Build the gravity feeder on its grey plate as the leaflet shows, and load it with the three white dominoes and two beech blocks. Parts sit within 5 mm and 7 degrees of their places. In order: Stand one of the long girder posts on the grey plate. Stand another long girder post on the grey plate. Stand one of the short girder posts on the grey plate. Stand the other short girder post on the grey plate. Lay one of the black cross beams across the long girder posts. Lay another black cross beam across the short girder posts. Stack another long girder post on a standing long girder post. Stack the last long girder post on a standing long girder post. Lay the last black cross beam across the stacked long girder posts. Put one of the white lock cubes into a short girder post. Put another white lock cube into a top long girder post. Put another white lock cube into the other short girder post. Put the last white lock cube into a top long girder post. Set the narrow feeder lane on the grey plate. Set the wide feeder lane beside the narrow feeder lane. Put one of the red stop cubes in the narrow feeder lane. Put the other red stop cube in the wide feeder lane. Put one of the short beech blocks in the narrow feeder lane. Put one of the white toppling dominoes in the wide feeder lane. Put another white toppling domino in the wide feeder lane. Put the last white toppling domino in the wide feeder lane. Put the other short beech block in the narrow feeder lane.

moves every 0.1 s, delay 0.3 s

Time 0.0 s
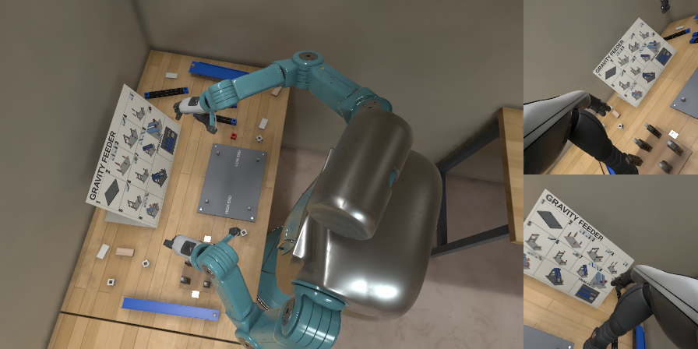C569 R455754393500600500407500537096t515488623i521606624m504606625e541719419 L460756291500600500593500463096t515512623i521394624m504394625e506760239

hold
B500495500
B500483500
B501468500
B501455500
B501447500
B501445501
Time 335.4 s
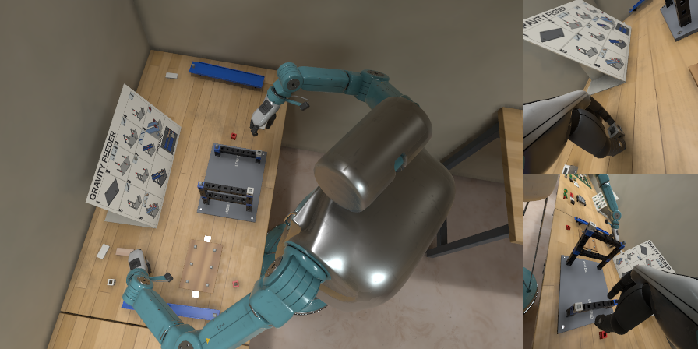C569 R510772397500600500420500440022t515522625i515573625m506543574e597739421 L412820289499600501551501414018t515476625i515430625m506456574e471737230

Li500505500
Lt500501500i500501500
Lt501497498i501504498m500500499
Lt501493497i501508497m500500497
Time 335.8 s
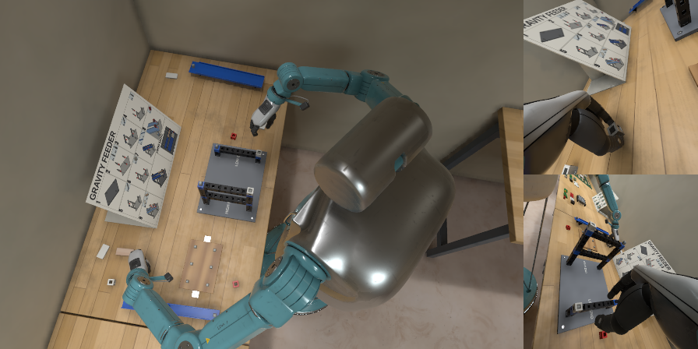C569 R510772397500600500420500440022t515522625i515573625m506543574e597739421 L412820289499600501551501414008t515469624i515436626m506456574e471737230

Li501507498
Lm500500497
Lm500500497
Lm500500497
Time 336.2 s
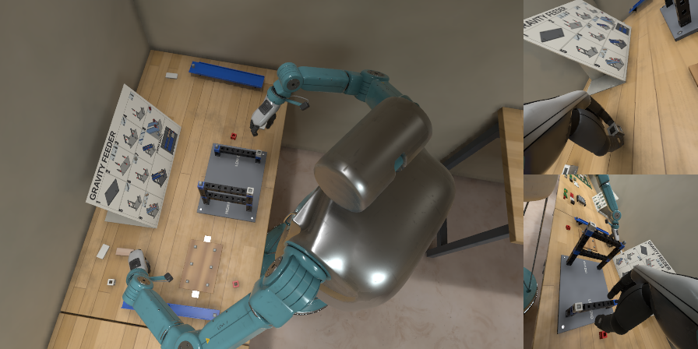C569 R510772397500600500420500440022t515522625i515573625m506543574e597739421 L412820289499600500551501414007t515469624i515438625m506456573e471737230

Lm500500497
hold
L500499500m500500497
L500496500
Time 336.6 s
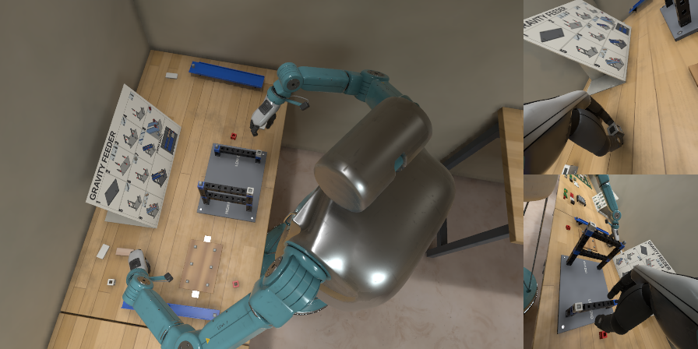C569 R510772397500600500420500440022t515522625i515573625m506543574e597739421 L412820289499600501551501414007t515468624i515438625m507456569e471737230

L499492500m500500497
L499487500
L499481499t501494499m500499497
L501476500
L507471505500501500500
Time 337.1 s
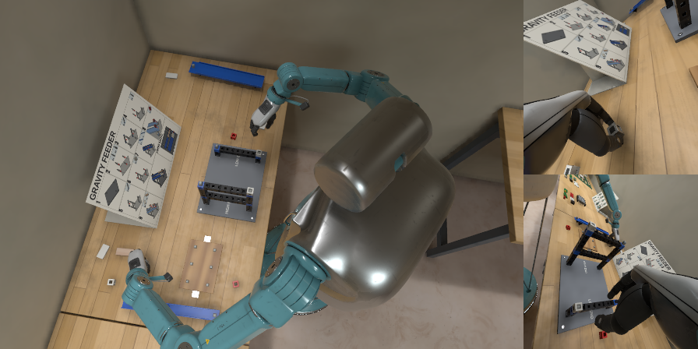C569 R510772397500600500420500440022t515522625i515573625m506543574e597739421 L412819289499600501551501414007t515468624i515438625m507456566e471736229

L512467511500502500500
L514465515
L515464516500502499500
L514463517500502499500
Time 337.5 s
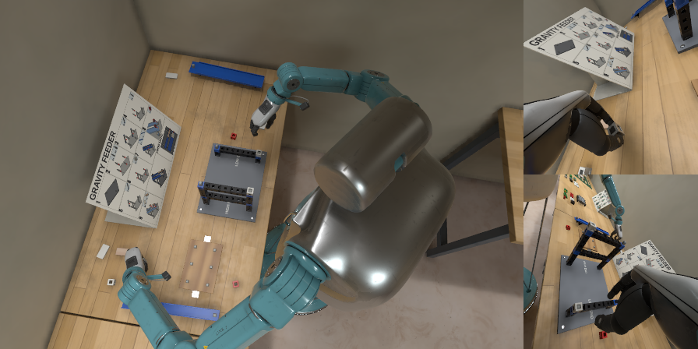C569 R510772397500600500420500440022t515522625i515573625m506543574e597739421 L412809290499600500550501414007t516469624i515438625m507455563e470730224

L512462518500502500500
L512463518500502500500
L513463518500503500500
L513463518
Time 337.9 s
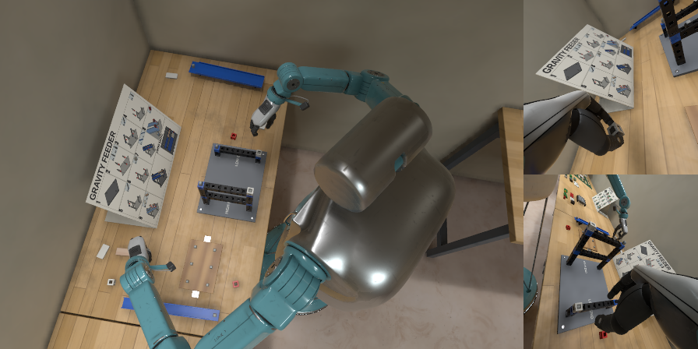C569 R510772397500600500420500440022t515522625i515573625m506543574e597739421 L419794296499600500548501412007t516468624i515438625m507455563e469722220

L514464520501502499500
L514471524500504499500
L514478530500507500500
L514482535500508500500
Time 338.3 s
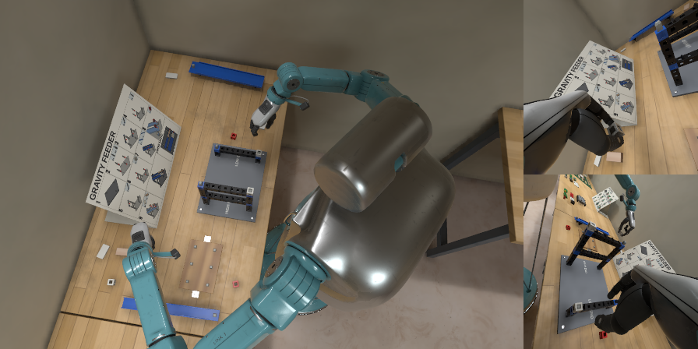C569 R510772397500600500420500440022t515522625i515573625m506543574e597739421 L424778304499600500545501411007t516468624i515438625m507455563e467717219

L514484537500508499500
L515484538500508499500
L515484537500508500500
L515484536500508500500
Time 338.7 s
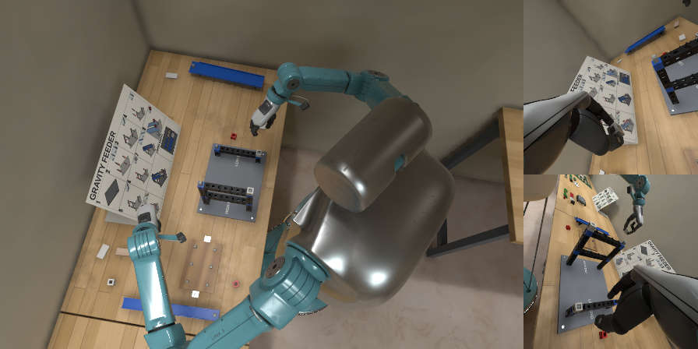C569 R510772397500600500420500440022t515522625i515573625m506543574e597739421 L431768315499600500538501407007t516468624i515438625m507455563e464721225

L514485537501507500500
L515487538501507500500
L516491539500508500500
L516499539500508500500
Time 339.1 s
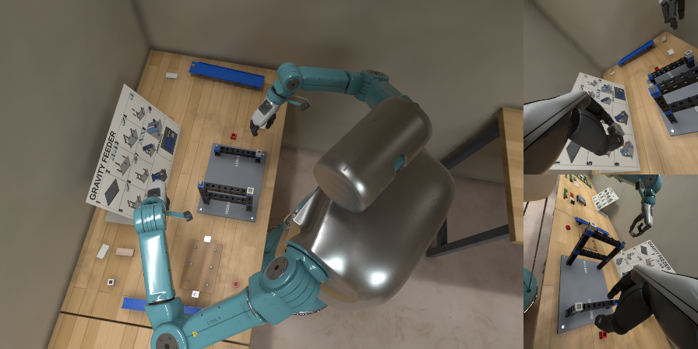C569 R510772397500600500420500440022t515522625i515573625m506543574e597739421 L437761330500600500527500404007t516468624i515438625m507455563e459727239

L516506539500508500500
L517510539500509501500
L518510539500509501500
L518511539501508500500
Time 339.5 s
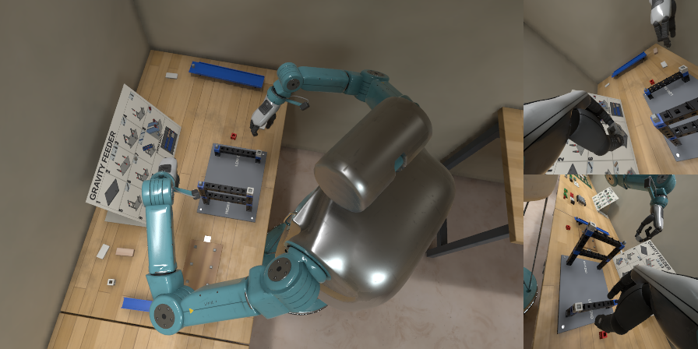C569 R510772397500600500420500440022t515522625i515573625m506543574e597739421 L444758346500600500516500401007t516468624i515438625m507455563e457731255

L517513539501508500500
L516513538501508500500
L515511537500508500500
L515511537500508500500
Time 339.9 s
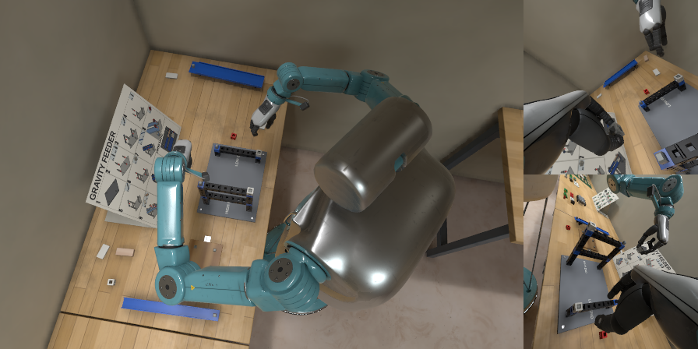C569 R510772397500600500420500440022t515522625i515573625m506543574e597739421 L452762363499600500504500400007t516468624i515438625m507455563e458734270

L515513536500507500500
L513518530501505501500
L512523523501503501500
L512525520501502500500
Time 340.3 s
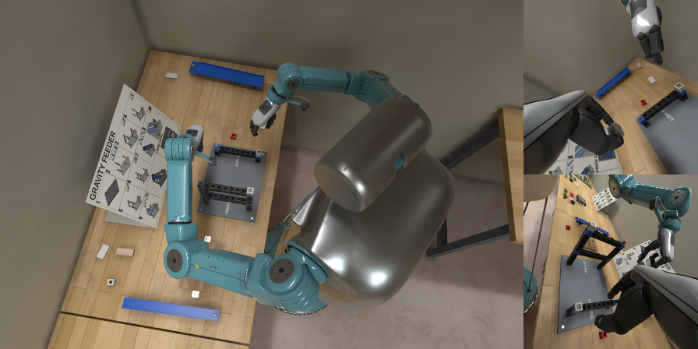C569 R510772397500600500420500440022t515522625i515573625m506543574e597739421 L460767378500600500492500400007t516468624i515438625m507455563e461735285

L512523520500502500500
L510518517
L507512513
L504507507501500500500
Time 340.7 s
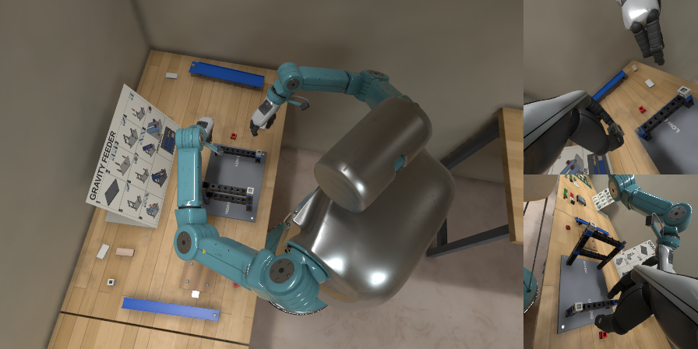C569 R510772397500600500420500440022t515522625i515573625m506543574e597739421 L465776389500600500486500401007t516468624i515438625m507455563e467737295

hold
hold
hold
Le493492499
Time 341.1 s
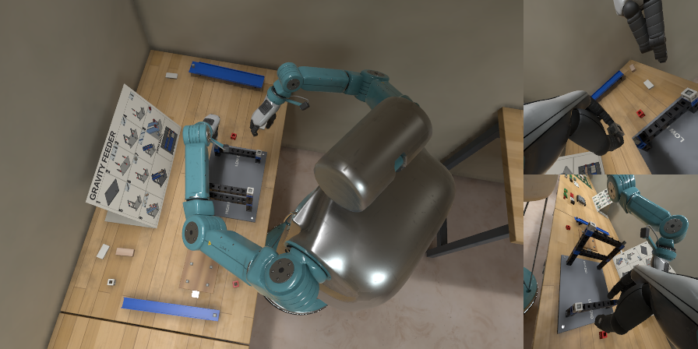C569 R510772397500600500420500440022t515522625i515573625m506543574e597739421 L469782395500600500485500401007t516468624i515438625m507455563e470738300

Le487484498
Le485480499
L500500500e485479499
Le486478501
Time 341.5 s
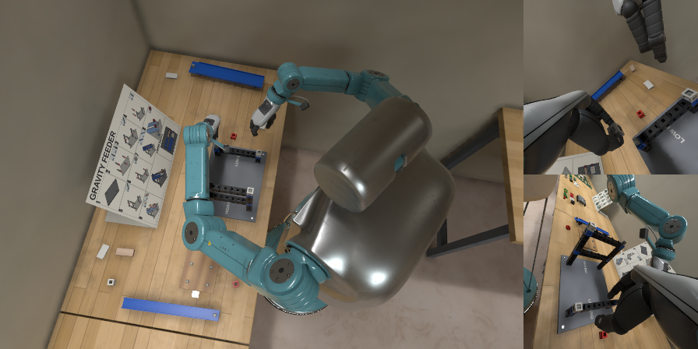C569 R510772397500600500420500440022t515522625i515573625m506543574e597739421 L469782395499600501485501401007t516468624i515438625m507455563e469737300

Le487478501
Le489477502
Le491477503
hold
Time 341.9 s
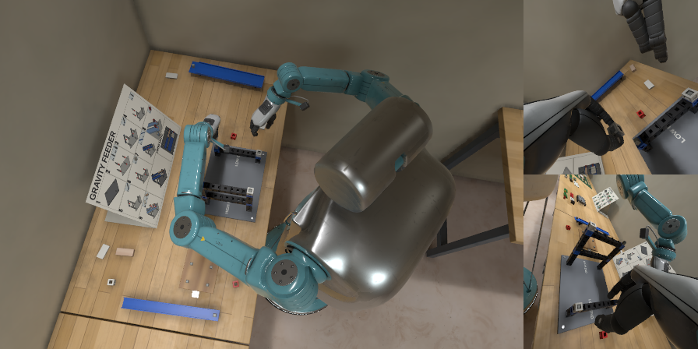C569 R510772397500600500420500440022t515522625i515573625m506543574e597739421 L469782395499600501485500401007t516468624i515438625m507455563e463728300

L499500500
hold
hold
hold
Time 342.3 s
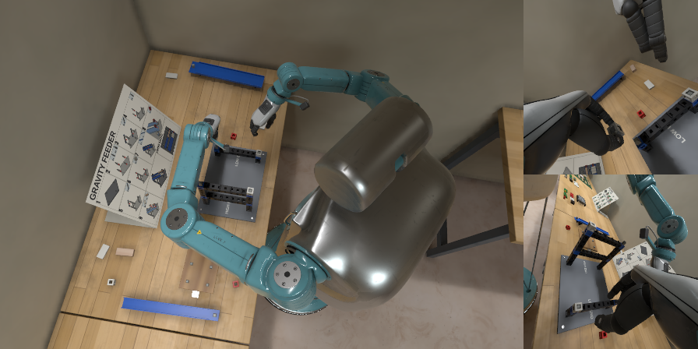C569 R510772397500600500420500440022t515522625i515573625m506543574e597738421 L469782395499600501485501401007t516468624i515438625m507455563e460720301

L501503500
L501507500
L501512500499501500500
L501516501
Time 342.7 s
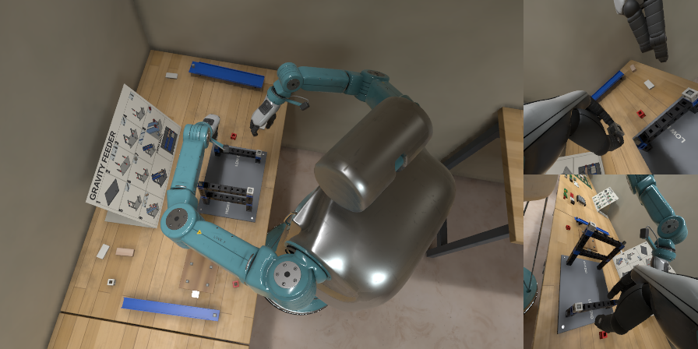C569 R510772397500600500420500440022t515522625i515573625m506543574e597739421 L469782395500600501485501401007t516468624i515438625m507455563e460720301

L501517502e504505505
L502516502
L501513501
L500510499
